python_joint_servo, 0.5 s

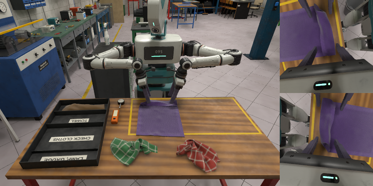R joints 91 44 -91 132 -91 74 1, 323 -74 880, 3 27 -96, 100 -5 1, 71. L joints 94 44 -95 130 -88 71 -7, 326 76 880, 0 -27 -96, -100 5 -1, 84. Torso joints 306. Base. Camera 1299 -106 1535, -85 -2 -53, -1 100 -2
right.servo_j([1.580, 0.769, -1.584, 2.307, -1.589, 1.288, 0.013])
right.gripper.move(0.071)
left.servo_j([1.645, 0.773, -1.654, 2.276, -1.528, 1.240, -0.129])
left.gripper.move(0.084)
torso.move(0.306)
base.move(0.000, 0.000, 0.000)

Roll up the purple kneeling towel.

right.servo_j([1.539, 0.710, -1.634, 2.282, -1.658, 1.293, 0.050])
left.servo_j([1.604, 0.739, -1.702, 2.274, -1.597, 1.245, -0.093])
left.gripper.move(0.087)
